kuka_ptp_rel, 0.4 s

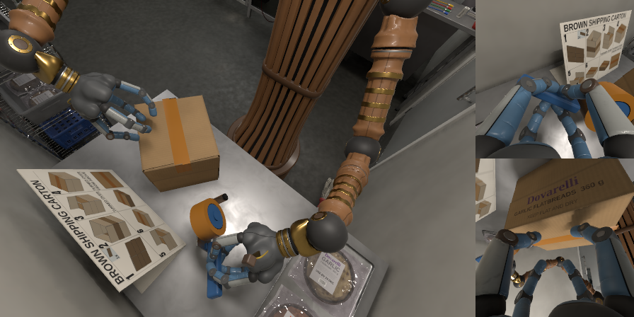R joints 44 90 -99 72 137 -84 -140, 723 -196 1157, -34 60 -72, -85 13 51, 70, tips 0 -50 182, 61 -5 183, 0 39 179, -40 0 179. L joints 39 39 -42 89 57 -67 111, 903 206 1097, 63 -55 -55, -9 -75 65, 17, tips 0 18 174, 16 14 173, 2 -18 175, -15 -14 173. Torso joints 451. Base. Camera 904 209 1700, -41 -18 -89, -56 82 9

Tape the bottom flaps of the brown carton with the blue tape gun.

R: PTP_REL {A1 8.33, A2 -6.22, A3 5.87, A4 -1.92, A5 4.13, A6 -3.52, A7 17.37}
R: GRIP(59.9)
R: SET_thumb({thumb_x 0.0, thumb_y 4.4, thumb_z -1.3})
R: SET_index({index_x -13.6, index_y 2.8, index_z -2.3})
L: PTP_REL {A1 -0.24, A2 8.34, A3 -10.24, A4 -2.02, A5 -5.76, A6 -19.19, A7 -4.61}
L: GRIP(1.9)
SET_base({forward 0.0, left 0.0, turn_left 0.05})
